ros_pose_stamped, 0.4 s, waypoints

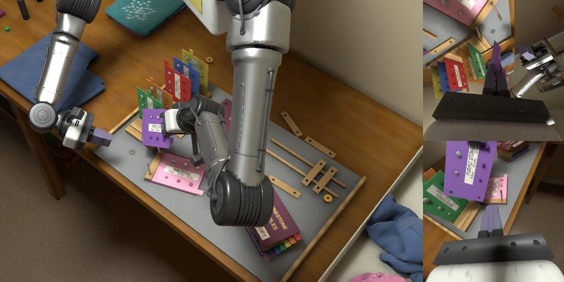R 322 -7 949, -72 59 -37, 64 77 0, 0. L 186 84 1009, 31 -56 -77, 87 -14 46, 1. Base. Camera 547 898 2185, -30 -50 -81, -86 52 0
right_pose: {position: {x: 0.3223, y: -0.0071, z: 0.9491}, orientation: {x: -0.279, y: -0.780, z: -0.189, w: 0.527}}
right_gripper: {position: 0.0000}
left_pose: {position: {x: 0.1857, y: 0.0841, z: 1.0085}, orientation: {x: 0.755, y: 0.560, z: -0.044, w: 0.340}}
left_gripper: {position: 0.0008}
base: {forward: 0.0000, left: 0.0000, turn_left: 0.000}

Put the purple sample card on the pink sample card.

right_pose: {position: {x: 0.3226, y: -0.0079, z: 0.9488}, orientation: {x: -0.279, y: -0.780, z: -0.189, w: 0.528}}
left_pose: {position: {x: 0.1659, y: 0.1299, z: 0.9805}, orientation: {x: 0.730, y: 0.462, z: 0.115, w: 0.491}}
left_gripper: {position: 0.0000}
